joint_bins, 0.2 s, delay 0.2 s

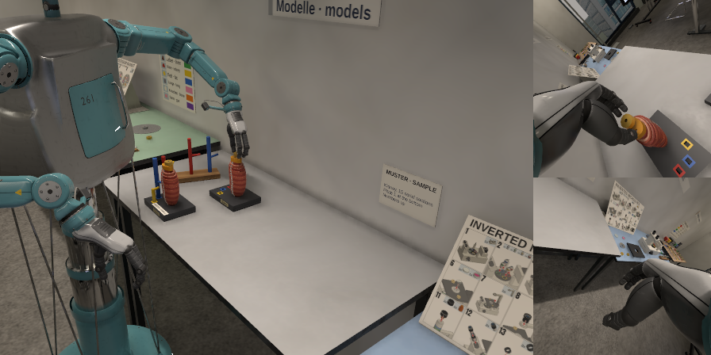R joints -17 58 -5 121 30 -53 36, 367 -370 176, 1 0 -100, 100 0 1, 65, tips 15 7 125, 21 87 126, 4 87 125. L joints 62 78 -92 104 -84 29 148, 394 343 194, 0 1 -100, -68 74 0, 38, tips 15 -20 125, 21 -74 126, 4 -73 125. Torso joints 489. Base. Camera 851 -1048 750, -22 89 -41, 97 25 0

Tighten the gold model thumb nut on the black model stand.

128 128 128 128 128 128 128 174 128 128 128 128 128 128 128 128 128 129 128 128 130 121 128 136 102 128 128 128 128 128 128 128 128 128 128 128 128 128
